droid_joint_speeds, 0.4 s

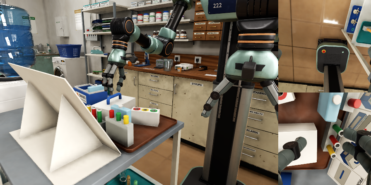R joints 16 14 94 15 -95 -11, 551 -317 1024, 25 1 -97, 95 21 24, 53, tips 0 -36 146, 12 34 147, -12 35 147. L joints 42 -12 57 -9 -99 97, 618 131 1038, 0 0 -100, 0 -100 0, 126, tips 0 75 145, 12 -74 147, -12 -74 147. Torso joints 915. Base. Camera 1034 164 1201, -77 -57 -28, -60 80 0

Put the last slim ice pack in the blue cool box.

[0.07, -0.40, -0.25, -0.44, 0.23, 0.49, 0.58, 0.000, 0.000, 0.000, 0.000, 0.000, 0.000, 0.000, 0.000, 0.000, 0.00, -0.01, 0.01, -0.01, 0.00, 0.00, 0.00, 0.000, 0.000, 0.000, 0.000, 0.000, 0.000, 0.000, 0.000, 0.000, 0.000, 0.000, 0.000, 0.000]
